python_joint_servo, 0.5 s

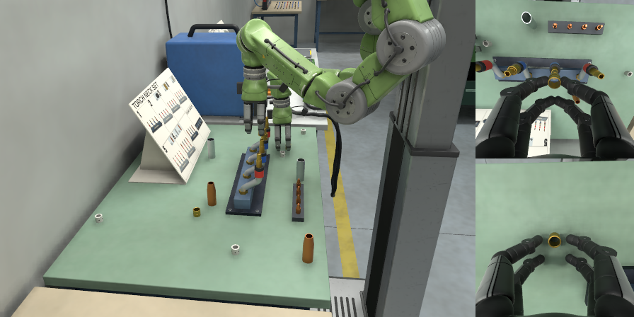R joints 22 -32 20 102 142 113 30, 259 -277 19, -7 0 -100, 0 100 0, 36, tips 18 -26 147, 18 26 146, -18 26 146, -18 -26 146. L joints -35 -31 58 90 110 159 55, 334 22 202, 0 0 -100, 0 100 0, 15, tips 18 15 146, 18 -16 146, -18 -5 146, -18 6 145. Torso joints 840. Base. Camera 230 1089 652, 13 -88 -45, -99 -13 -3
right.servo_j([0.388, -0.565, 0.342, 1.772, 2.471, 1.974, 0.532])
right.gripper.move(0.036)
right.move_thumb(0.018, -0.026, 0.147)
right.move_index(0.018, 0.026, 0.146)
right.move_middle(-0.018, 0.026, 0.146)
right.move_ring(-0.018, -0.026, 0.146)
left.servo_j([-0.606, -0.550, 1.020, 1.565, 1.919, 2.782, 0.957])
left.gripper.move(0.015)
left.move_thumb(0.018, 0.015, 0.146)
left.move_index(0.018, -0.016, 0.146)
left.move_middle(-0.018, -0.005, 0.146)
left.move_ring(-0.018, 0.006, 0.145)
torso.move(0.840)
base.move(0.000, 0.000, 0.000)

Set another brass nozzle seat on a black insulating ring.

right.servo_j([0.384, -0.562, 0.339, 1.769, 2.474, 1.969, 0.539])
right.move_thumb(0.018, -0.026, 0.146)
left.servo_j([-0.606, -0.529, 0.967, 1.587, 1.946, 2.755, 0.983])
left.gripper.move(0.001)
left.move_thumb(0.018, 0.003, 0.142)
left.move_index(0.018, 0.001, 0.140)
left.move_middle(-0.018, 0.009, 0.139)
left.move_ring(-0.018, -0.008, 0.138)
